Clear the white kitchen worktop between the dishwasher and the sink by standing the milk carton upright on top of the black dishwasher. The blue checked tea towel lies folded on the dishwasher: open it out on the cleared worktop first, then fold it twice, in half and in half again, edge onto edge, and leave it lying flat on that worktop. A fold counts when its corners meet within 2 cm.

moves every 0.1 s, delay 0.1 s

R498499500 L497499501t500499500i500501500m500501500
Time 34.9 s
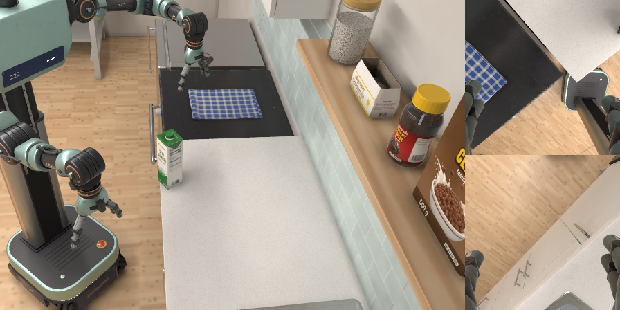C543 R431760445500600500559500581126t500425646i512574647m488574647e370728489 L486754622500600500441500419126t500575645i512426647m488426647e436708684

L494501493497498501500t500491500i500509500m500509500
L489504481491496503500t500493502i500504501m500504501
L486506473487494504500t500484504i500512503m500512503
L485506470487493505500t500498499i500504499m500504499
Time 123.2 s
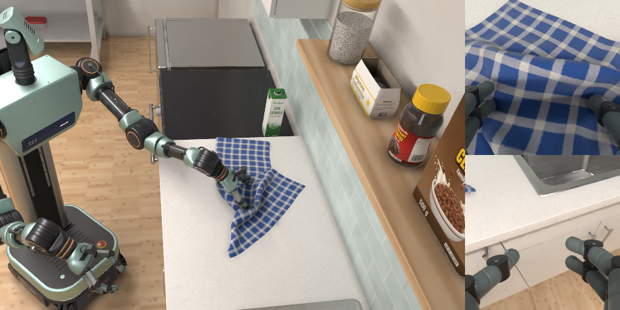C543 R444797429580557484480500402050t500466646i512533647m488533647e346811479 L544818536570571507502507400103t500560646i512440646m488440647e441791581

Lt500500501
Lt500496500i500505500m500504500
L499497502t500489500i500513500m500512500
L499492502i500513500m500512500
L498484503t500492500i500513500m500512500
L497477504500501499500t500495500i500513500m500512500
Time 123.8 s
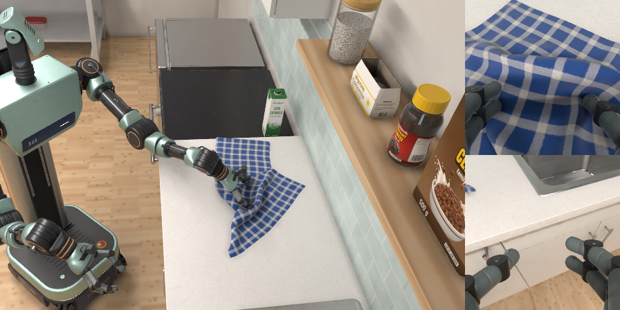C543 R444797429580557484480500402050t500466646i512533647m488533647e346811479 L545817537570571507502508400086t500552646i512450646m488448647e441791581

L500476507500503498500t500496500i500512500m500512500
L504478511500504497500t500494500i500506500m500512500
L511483516500507496500t500492500i500505500m500505500
L517491520500510495500t500491500i500504500m500505500
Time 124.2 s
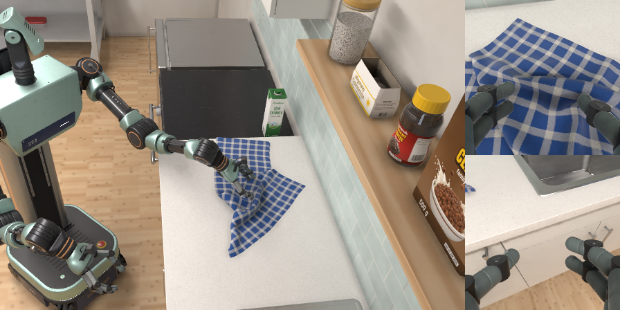C543 R443797429580557484480500402050t500466646i512533647m488533647e346811479 L545807539573569504498508400067t500547646i512463646m488462647e442792582

L522495524500513493500t500490500
L524499526500514491500t500489498i500510498m500511498
L525500526500515491500t500498500i500501500m500502500
L524500525500515491500t500493499i500505500m500505500
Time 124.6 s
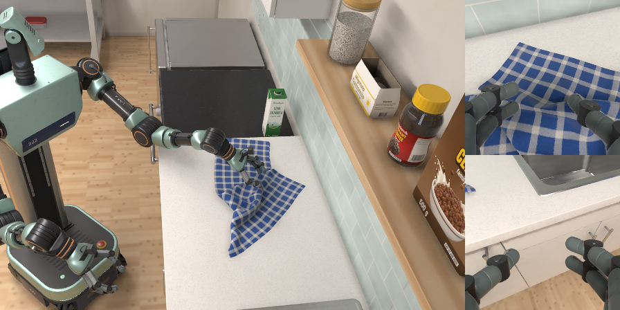C543 R444797429580557484480500402050t500466646i512533647m488533647e346811479 L555805548579561490481509402050t500535645i512468646m488468646e445798593

L521499522500513492500t500501501i500496501m500496501
L517499519500511494500
L513499514499508495500
L508500509499505497500
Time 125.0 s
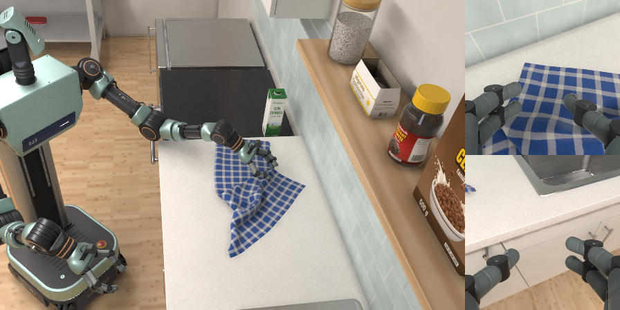C543 R444797429580557484480500402050t500466646i512533647m488533647e346811479 L565805557581552474463513408047t500533646i512469646m488469647e449800606

L503499505500502498500
hold
hold
hold
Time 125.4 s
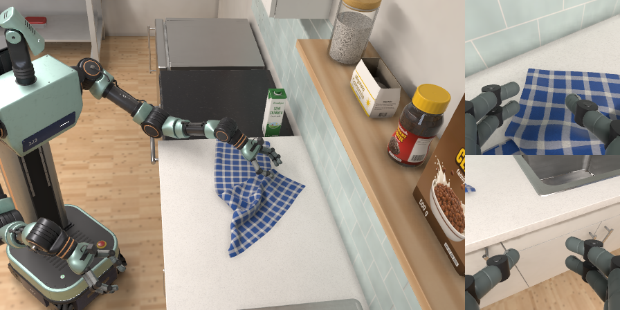C543 R444797429580557484480500402050t500466646i512533647m488533647e346811479 L567805560582549471459513410050t500534646i512467646m488467647e450800609

L500501499
L503504498
L506508497
L508511496
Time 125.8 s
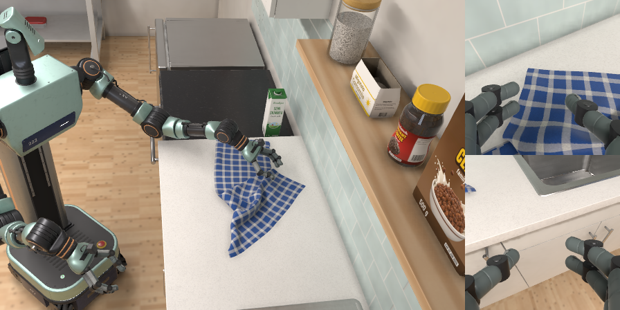C543 R444797429580557484480500402050t500466646i512533647m488533647e346811479 L569807559582549471460513410050t500534646i512467646m488467647e450799608

L511514496
L511516496
L509515496
L506513497
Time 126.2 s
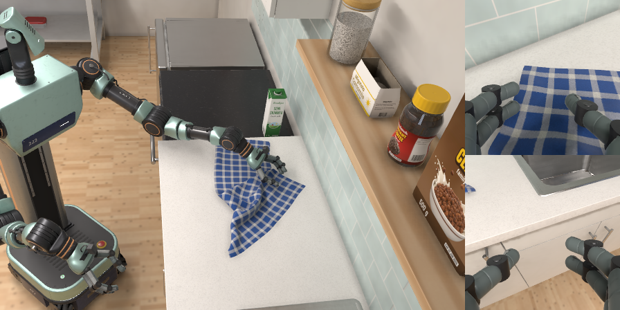C543 R444797429580557484480500402050t500466646i512533647m488533647e346811479 L574814557582549471459513410050t500534646i512467646m488467647e452794605

L502509499
L499506500
L499504500
L499502501t500495500i500504500m500504500
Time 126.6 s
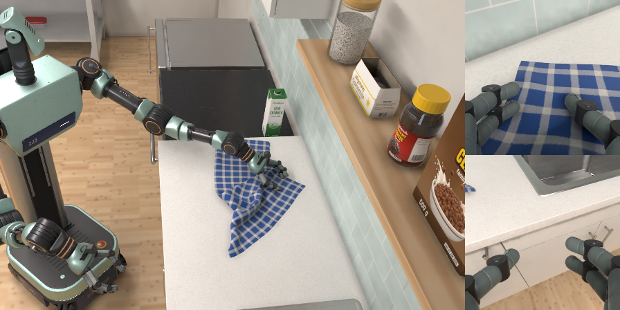C543 R444797429580557484480500402050t500466646i512533647m488533647e346811479 L575818556582549471460513410050t500534646i512467646m488467647e453791603

L498501501501500500500i500505500m500505500
Lt500494500
L497501500502500500500t500494500i500505500m500505500
L498501500502500499500t500494500i500505500m500505500
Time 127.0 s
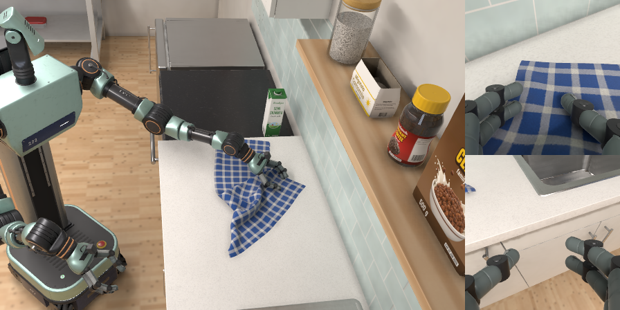C543 R444797429580557484480500402050t500466646i512533647m488533647e346811479 L576818556582549471460515410041t500528646i512471646m488470647e453790603

L498501500502500499500t500494500i500505500m500505500
L498501501502500500500t500494500i500505500m500505500
L498501501502500500500t500494500i500505500m500505500
L498501501503500499500t500494500i500505500m500506500
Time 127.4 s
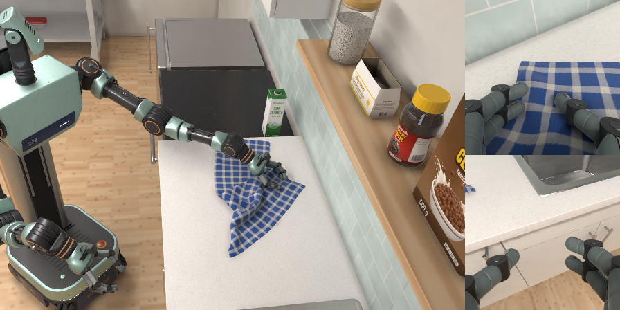C543 R444797429580557484480500402050t500466646i512533647m488533647e346811479 L576819556583549473460519410029t500521646i512477646m488473647e453790602

L497501501503500499500t500494500i500505500m500506500
L497501501504500499500t500494500i500505500m500506500
L498501501504500498500t500494499i500505500m500506499
L498501500504500498500t500494499i500505500m500507499
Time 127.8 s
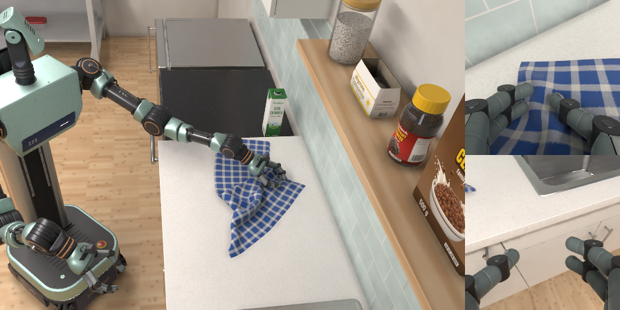C543 R444797429580557484480500402050t500466646i512533647m488533647e346811479 L575819556584548475460524412017t500514646i512483646m488478647e453790602

L498501500505500498500t500495500i500505500
L498501500505500498500t500496500i500505500m500506500
L498501500503500499500t500496500i500505500m500506500
Lt500495500i500505500m500506500
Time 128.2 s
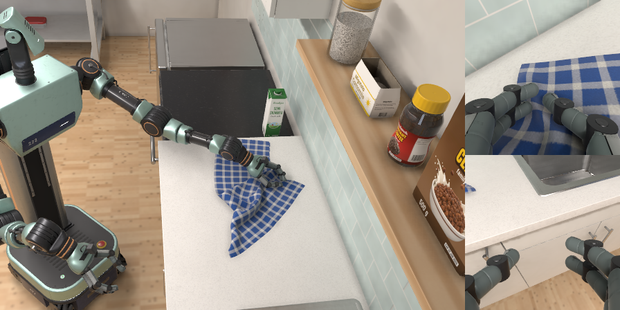C543 R444797429580557484480500402050t500466646i512533647m488533647e346811479 L576819555586547479461532414006t500508645i512488647m488482647e452791600

Li500505500m500507499
L498501501501500500500t500495500i500505500m500507499
L498499501i500505500m500507499
L497497501i500505500m500507499
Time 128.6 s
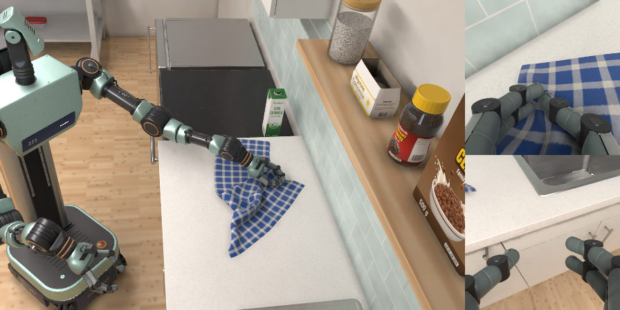C543 R444797429580557484480500402050t500466646i512533647m488533647e346811479 L576819555586547479461533414000t500503646i512493647m488485647e452790600

L498497501i500506499m500507499
L498496502i500506499m500506499
Lm500506500
Lm500506500
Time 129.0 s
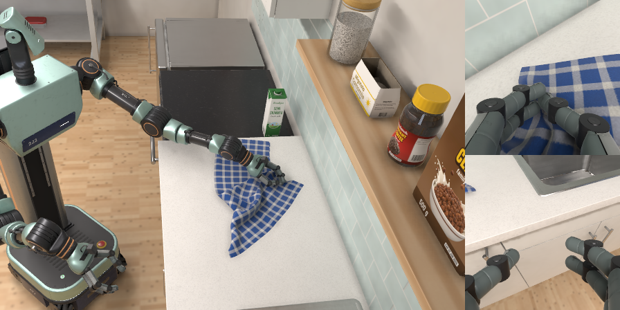C543 R444797429580557484480500402050t500466646i512533647m488533647e346811479 L575818555586547479461533414000t500504646i512496648m488491647e452791600

Lm500507499
Lm500508499
Lt500491495i500508496m500508496
Lt500479488i500517491m500517491
Lt500469479i500525485m500525485
Lt500468477i500526484m500527484
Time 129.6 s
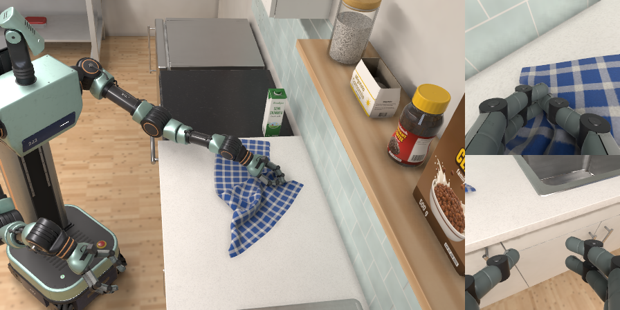C543 R444797429580557484480500402050t500466646i512533647m488533647e346811479 L575818556586547479461533414000t500503646i512499647m488493648e452791600

hold
Lt500479485i500520488m500515491
Lt500482486i500515490
Lt500484489i500514492m500513493
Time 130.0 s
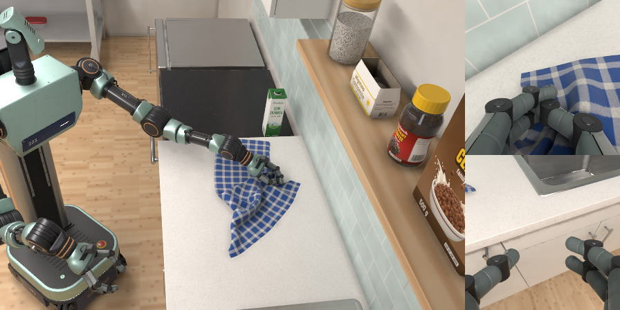C543 R444797429580557484480500402050t500466646i512533647m488533647e346811479 L575818556586547479461533414000t500490640i512507643m488504642e452791600

Lt500490493i500510494m500509495
L498496502t500496498i500506497m500505498
L498490502t500498499i500504498m500503499
L499482501m500504498
